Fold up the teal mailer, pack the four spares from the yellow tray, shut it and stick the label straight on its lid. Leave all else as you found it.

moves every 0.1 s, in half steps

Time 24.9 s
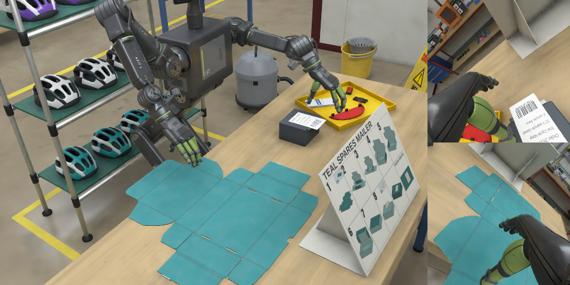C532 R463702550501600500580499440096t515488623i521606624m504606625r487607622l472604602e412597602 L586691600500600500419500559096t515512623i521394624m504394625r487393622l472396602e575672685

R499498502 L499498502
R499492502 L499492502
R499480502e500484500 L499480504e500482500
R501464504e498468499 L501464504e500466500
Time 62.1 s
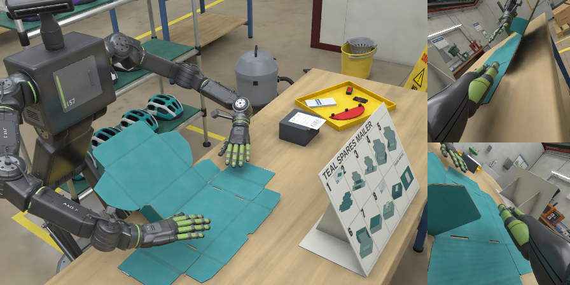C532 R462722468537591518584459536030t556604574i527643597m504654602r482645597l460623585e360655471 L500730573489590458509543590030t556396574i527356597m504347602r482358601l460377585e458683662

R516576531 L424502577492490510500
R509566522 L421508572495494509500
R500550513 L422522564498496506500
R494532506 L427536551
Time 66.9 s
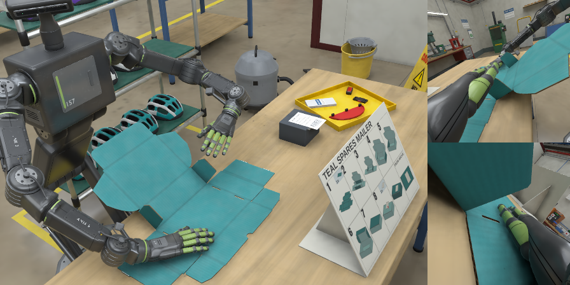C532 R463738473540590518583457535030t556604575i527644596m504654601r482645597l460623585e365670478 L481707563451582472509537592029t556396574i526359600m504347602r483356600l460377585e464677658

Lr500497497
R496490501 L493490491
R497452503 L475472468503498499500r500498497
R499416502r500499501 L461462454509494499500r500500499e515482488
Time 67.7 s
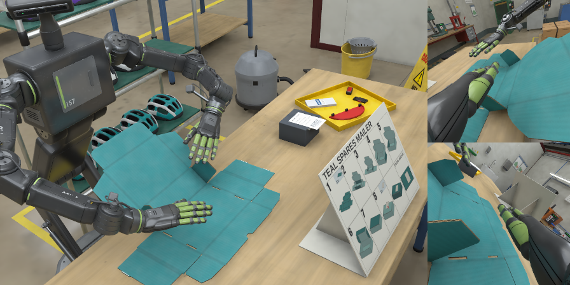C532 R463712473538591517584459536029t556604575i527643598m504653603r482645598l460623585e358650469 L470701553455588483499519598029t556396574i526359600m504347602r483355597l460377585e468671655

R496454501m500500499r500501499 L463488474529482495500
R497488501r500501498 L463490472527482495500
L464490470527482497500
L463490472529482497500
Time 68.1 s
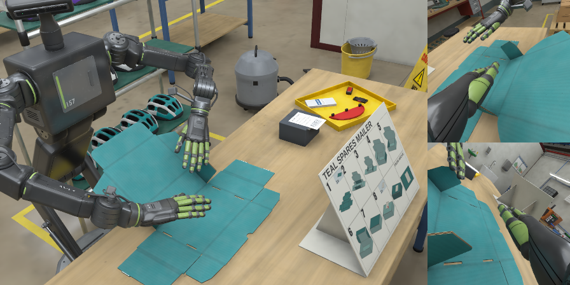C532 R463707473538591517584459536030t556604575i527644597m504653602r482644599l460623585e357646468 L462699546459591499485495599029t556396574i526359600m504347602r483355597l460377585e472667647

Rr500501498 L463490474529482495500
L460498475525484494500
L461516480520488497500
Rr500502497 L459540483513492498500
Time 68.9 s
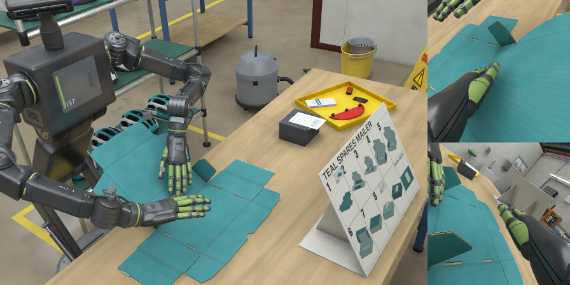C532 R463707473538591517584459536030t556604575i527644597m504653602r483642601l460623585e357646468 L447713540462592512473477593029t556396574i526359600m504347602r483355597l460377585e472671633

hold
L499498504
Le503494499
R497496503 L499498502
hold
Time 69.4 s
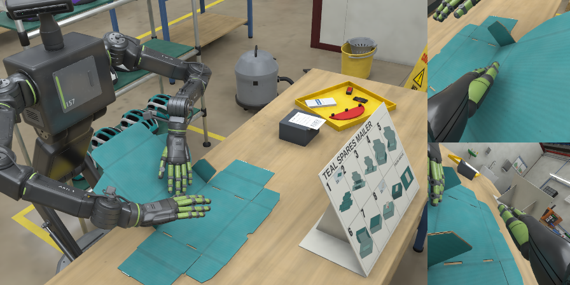C532 R463707473538591517584459536030t556604575i527644597m504653602r483642601l460623585e357646468 L447713540462592512473477593029t556396574i526359600m504347602r483355597l460377585e472671633

hold
hold
R499496502
R505490504501500498500e508494503
R513478507503502492500e506494502
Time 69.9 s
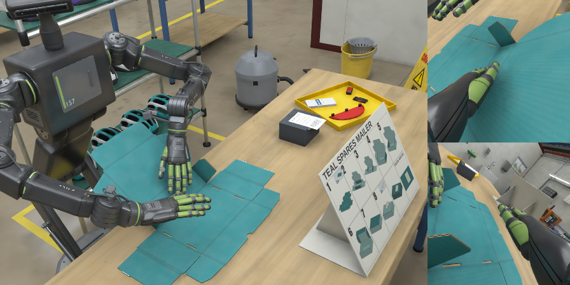C532 R464705473539590518583457535030t556604575i527644597m504653602r483642601l460623585e357645468 L447712540462592512473477593029t556396574i526359600m504347602r483355597l460377585e472670633

R525462509505504487500e508496503
R534446512505506480500
R544426513506510477500
R548412515509512474500e506500502
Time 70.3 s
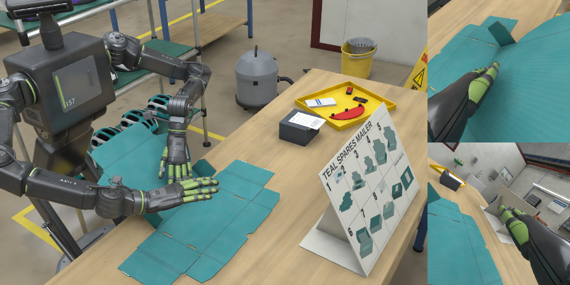C532 R473692475553582519578443528030t556604575i527644597m504653602r483642601l460623585e358645468 L447713540462592512473477593029t556396574i526359600m504347602r483355597l460377585e472670633

R550396514513514469500e508496503
R548386513515518469500e512496502
R545374510515520469500e508496503
R539368510517520470500e509502503
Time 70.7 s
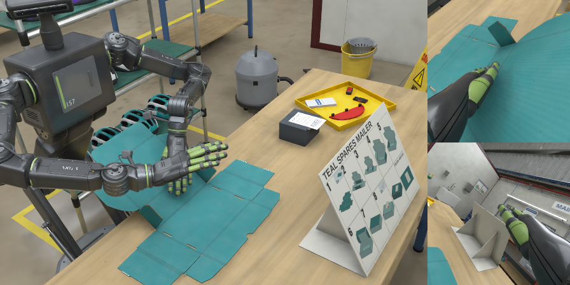C532 R484665478573566519565425510030t556604575i527644597m504653602r483642601l460623585e359643468 L447713540462592512473477593029t556396574i526359600m504347602r483355597l460377585e472671633

R531364509521520471500e509500503
R520368509523520476500e512496502
R511374512525518483500
R505394515527514495500
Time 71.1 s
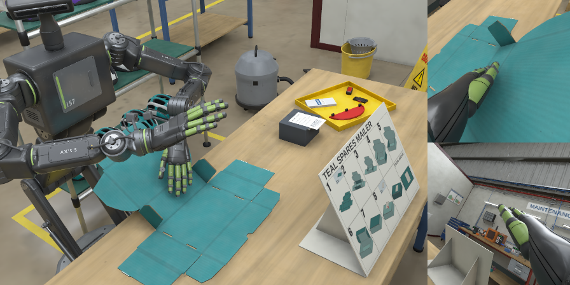C532 R489637479584551518553416487030t556604575i527644597m504653602r483642601l460623585e360643469 L447713540462592512473477593029t556396574i526359600m504347602r483355597l460377585e472671633

R510446519529514513500e523492508
R516510521528514533500e534502512
R512554515524514547500e529506513
R496560501516514550500e522504510
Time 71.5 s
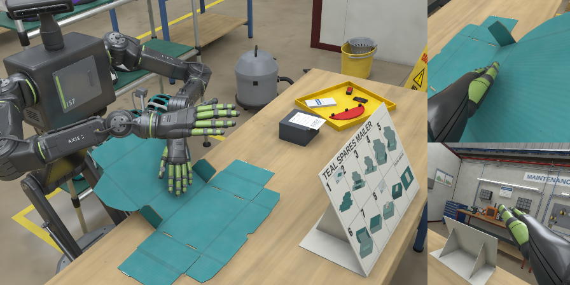C532 R491640482573565521568434467030t556604575i527644597m504653602r483642601l460623585e366642471 L447713540462592512473477593029t556396574i526359600m504347602r483355597l460377585e472671633

R480554495510510550500e518502509
R471550498501504551500e522500510
R467542503491498550500e528494512
R463538508487494548500e525496513
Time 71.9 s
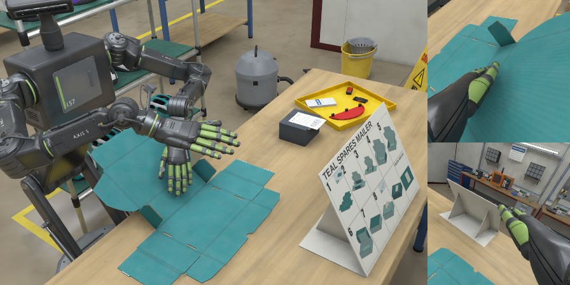C532 R485652482544587520586465464030t556604575i527644597m504653602r483642601l460623585e370642473 L447713540462592512473477593029t556396574i526359600m504347602r483355597l460377585e472671633

R460530511486492546500e527494514
R455524514485490543500e523492512
R452522515487488544500e527490514
R452512515490486541500e526490516
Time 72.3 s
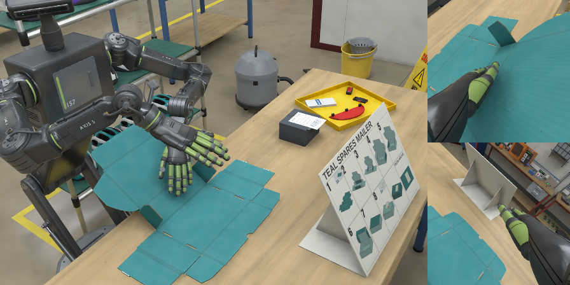C532 R473660484507599511597496474030t556604575i527644597m504653602r483642601l460623585e374640475 L447713540462592512473477593029t556396574i526358600m504347602r483355597l460377585e472671633

R452508515491484537500e524496515
R456502512493486531500e519490511
R459504513494486528500e516494510
R464498511496488524500e516492510
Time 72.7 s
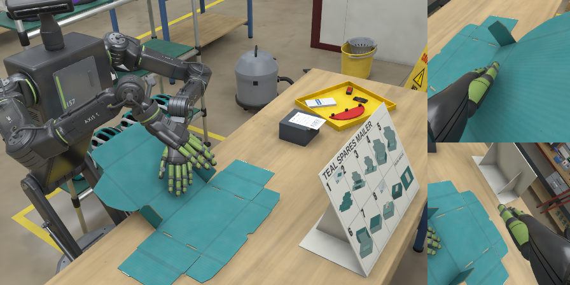C532 R464661486486599506597515484030t556604575i527644597m504653602r483642601l460623585e378639477 L447713540462592512473477593029t556396574i526358600m504347602r483355597l460377585e472671633

R471498509497490520500e514496509
R478496507499492515500e510498508
R483498505499494510500
R490496503
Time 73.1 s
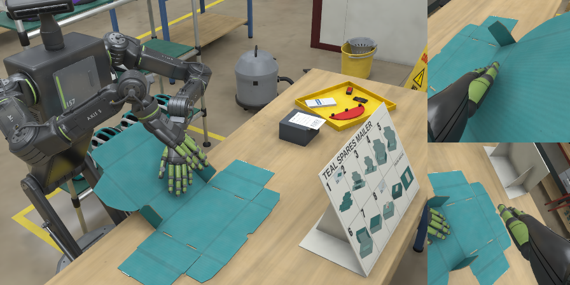C532 R459660488474596503596526489030t556604575i527644597m504653602r483642601l460623585e380638479 L447713540462592512473477593029t556396574i526358599m504347602r483355597l460377585e472671633

hold
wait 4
R496498501
hold
hold
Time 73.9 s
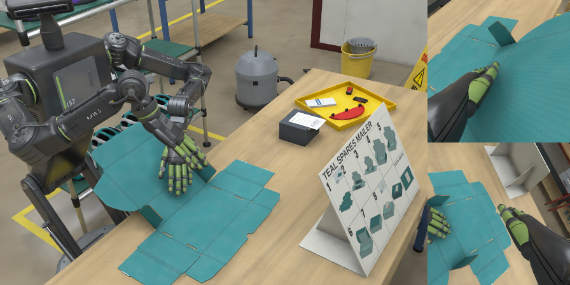C532 R458660488473596503596527490030t556604575i527644597m504653602r483642601l460623585e380638478 L447713540462592512473477593029t556396574i526358599m504347602r483355597l460377585e472671633

L494518511492504493500
L490538518484508484500
L491540518480508478500
L497532514479508476500
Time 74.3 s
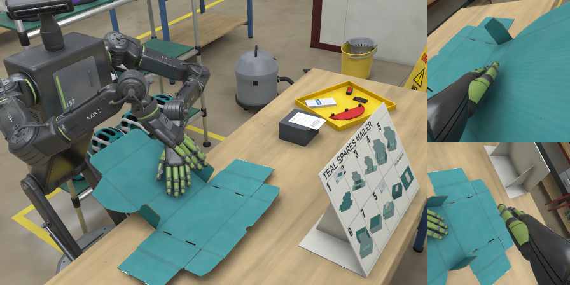C532 R458660488473596503596527490030t556604575i527644597m504653602r483642601l460623585e380638478 L447720543474597502476492597029t556396574i526358599m504347602r483355597l460377585e470674639

L500530511481510476500i501498497
L502530507481510476500
L501532504482506474500i501497496
L497534503482502474500
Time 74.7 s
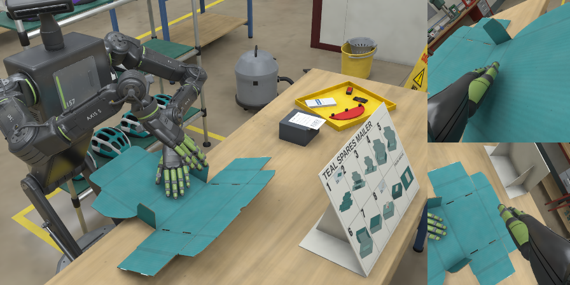C532 R458660488473596503596527490030t556604575i527644597m504653602r483642601l460623585e380638478 L448727544492599489482509598029t556396574i527358599m504347602r483355597l460377585e467679646

L497530503486500480500
L497524503492498487500i500498498
L500520500495498490500i500498497
L499518497i500498497
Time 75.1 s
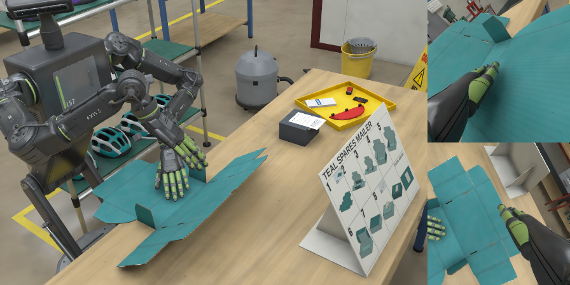C532 R458660488473596503596527490030t556604575i527644597m504653602r483642601l460623585e380638478 L448732544502598483482517597031t556396574i527356597m504346601r483355597l460377585e462684649

hold
Li500501501
Lm500503504
Lm500504504
L499504502m500504505r500501501
L497504503m500504505 B501500500
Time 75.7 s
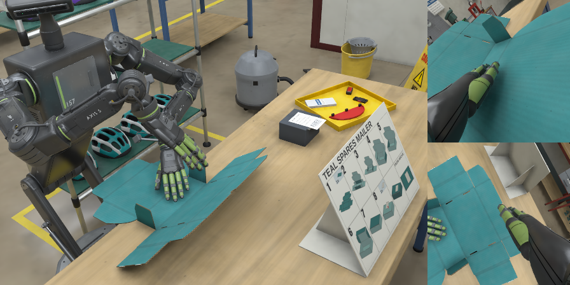C532 R458660488473596503596527490030t556604575i527644597m504653602r483642601l460623585e380638479 L448733543503598481482519597031t556396574i527356596m504345599r482354597l460377585e462685650

L493504508m500504505r500501501 B504499501
L490504511504500501500m500505506 B507498501
R501500498 L488504515r500501501 B509497501
L485504518m500505506 B511496502
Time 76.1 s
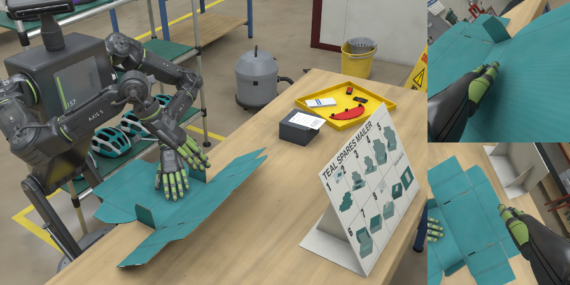C532 R460660486473596503596527490030t556604575i527644597m504653602r483642601l460623585e382638477 L448733543503598481482520596031t556396574i527356596m504345600r482355597l460377585e462685650

L482504521m500506506r500501501 B512495502
L481504523 B513495502
L481504523m500506506r500501501e500492511 B514495502
L481504525506502502500m500506507 B514496502
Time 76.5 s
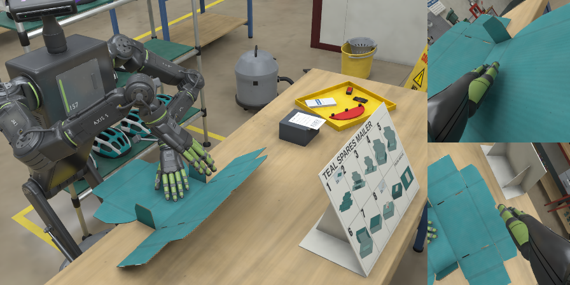C532 R464660481473596503596527490030t556604575i527644597m504653602r483642601l460623585e386638471 L448733543503598480482520596030t556396574i527356597m504346601r482356598l460377585e464685649

L483506524 B513496502
L484506522m500506507 B511496502
L484506520 B510496502
L486506516506500500500 B508497501
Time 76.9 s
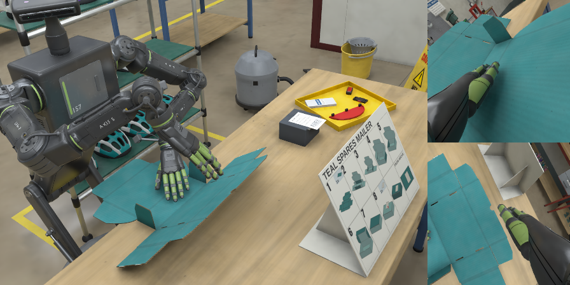C532 R468661478473596503596527491030t556604575i527644597m504653602r483642601l460623585e390638467 L448733543503598480482520596030t556396574i527357597m505346601r483356598l460377585e466684649

L490506511 B506498501
R497498501 Lm500507507
L498506506
hold
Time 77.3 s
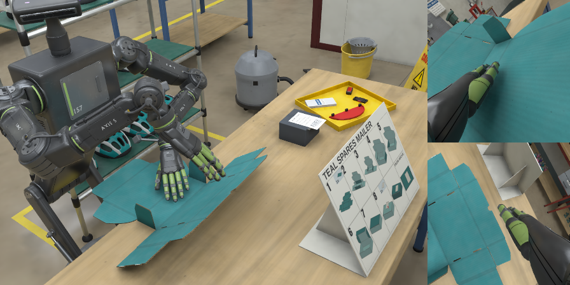C532 R469660476473596503596527491030t556604575i527644597m504653602r483642601l460623585e391638466 L448733543504598480482520596030t556396574i527357597m504346601r482356598l460377585e466684649

Lr500499500
Lm500507508
hold
Lm501508509
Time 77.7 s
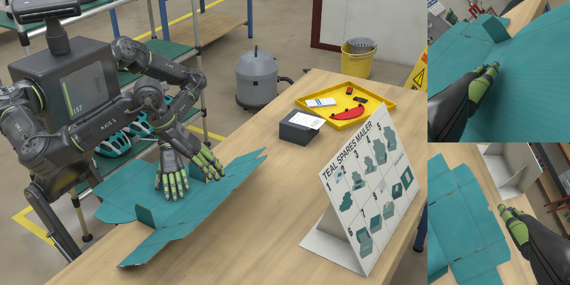C532 R469660476473596503596527491030t556604575i527644597m504653602r483642601l460623585e391638466 L448733543504598481482520596030t556396574i527357597m504346601r482354597l460377585e466684648

hold
hold
R526518516502504507500 L502486501514500503500
R553538531503510516500 L504478501528500506500m500509509
R561550537502510518500 L504486501530500506500m500507507
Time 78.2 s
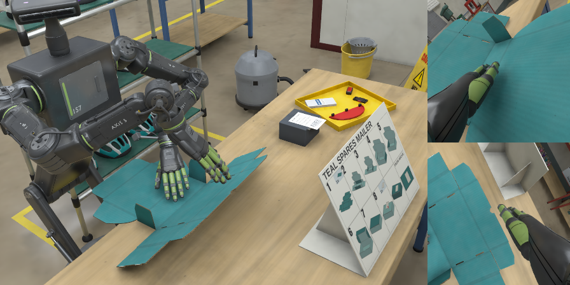C532 R475665480468595505594533488030t556604575i527644597m504653602r483642601l460623585e398638471 L449730543502599489482512598029t556396574i527357597m505348604r482355598l460377585e469682645

R554556528501510515500 L503498503524500504500
R535564510500508513500 L499514504
R517568495500506511500 L497528503m498506507
R501564496 L497528501m497507508
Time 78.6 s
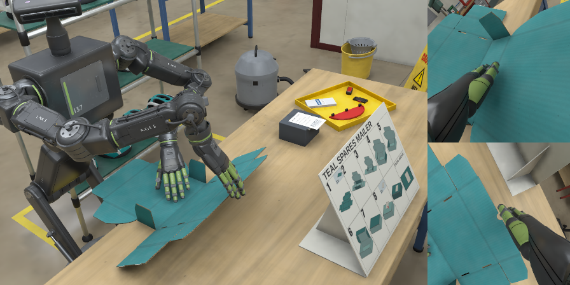C532 R483678483458590508589543483030t556604575i527644597m504653602r483642601l460623585e408640483 L449730544502600494483506598031t556396574i527356597m506345599r482355597l460377585e470682642

R492550504 Lr500503503
R490528503 Lm498511511
Li500501501m498511512r501503502
L501518504515498505500i500501501m498511512r501501500
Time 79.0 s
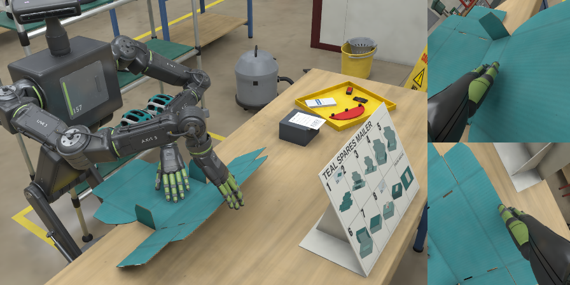C532 R482686484458590508588543483030t556604575i527644597m504653602r483642601l460623585e407645481 L449730543502600493483508598031t556396574i527356596m505344599r482355597l460377585e470682642

Lm498511512
Lm498512513
L499516502516498503500i500501502r500499500
Lm497513513
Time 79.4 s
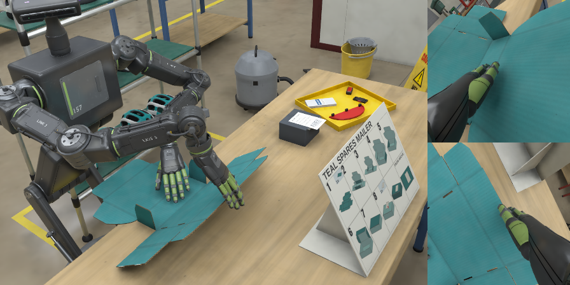C532 R482685484458590508589543483030t556604575i527644597m504653602r483642601l460623585e407644482 L449730543502600493483507598032t556396574i527356596m505344599r482354596l460377585e470682642

R499498496 Li500502502m497514514r500501502
Li500501501r500502502
Li500501501m498515515
Li500502501r500500499
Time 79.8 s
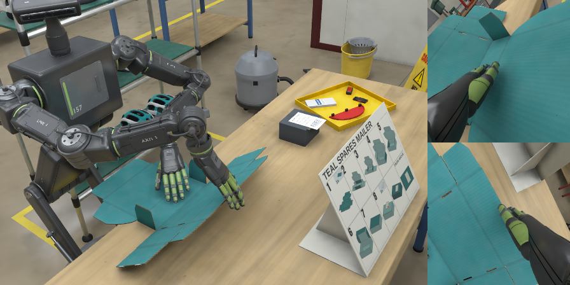C532 R482685484458590508589543483030t556604575i527644597m504653602r483642601l460623585e407644482 L449730543502600493483507598031t556396574i527356597m505345599r482355597l460377585e470682642

Li500501501m498515515r500501501
Li500501501m498516515
R488492504 Li500502502m498516516
R469478516 Li500502502m498517516
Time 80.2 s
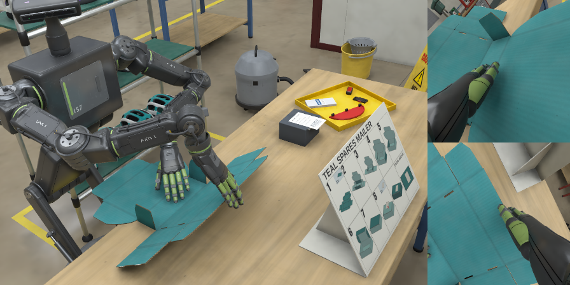C532 R481685484458590508589543483030t556604575i527644597m504653602r483642601l460623585e406644481 L449730543502600493483508598031t556396574i527357597m505345600r482355597l460377585e470682642

R456466527e470500466 Li500501501
R455458531e472494471 Li500501502m497517516
R455454531m500499501e478492477 L500520506m498517516
R455458531m501499502r500503497e479492480 Li500501501
